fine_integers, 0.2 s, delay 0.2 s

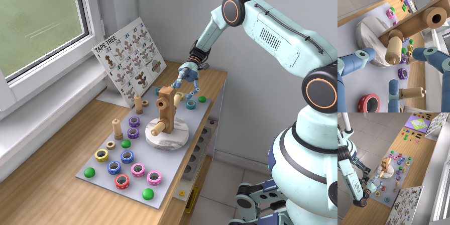R 444 -127 122, 0 95 -31, 90 14 42, 62, tips 0 -39 147, 34 20 146, -34 20 146. Base. Camera 147 674 708, 31 -71 -63, -92 -40 -1
44399,-12710,12243,-11254,-18108,-13164,6244,0,-3894,14680,3382,1987,14617,-3406,1998,14604,0,0,0

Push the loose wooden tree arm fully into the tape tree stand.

44107,-8530,11512,-11244,-18120,-13153,6268,0,-3860,14677,3483,2020,14598,-3414,2008,14606,1,3,0
